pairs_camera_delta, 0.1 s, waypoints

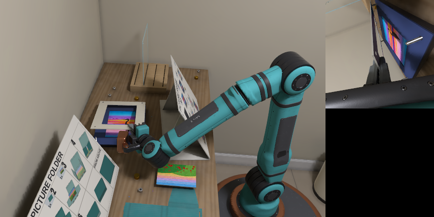R -132 79 1364, -48 -39 78, -4 90 42, 2. Base. Camera 1001, 4 -79 -61

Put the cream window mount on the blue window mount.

position x=+0 y=+4 z=+2 rotation rx=-0.5 ry=+0.4 rz=-0.5 grip=-2 | base forward=+0 left=+0 turn_left=+0.0
